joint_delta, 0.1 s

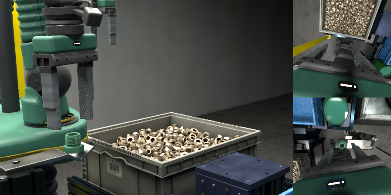R joints 58 -9 -46 118 -6 68 -30, -33 -488 502, 1 0 -100, -95 -32 0, 70. L joints -15 4 -2 89 0 87 12, 418 117 602, 0 0 -100, 0 -100 0, 110. Torso joints 730. Camera -356 -1121 661, 60 78 -18, 79 -62 -3

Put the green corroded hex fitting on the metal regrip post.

R497480515437489580514533
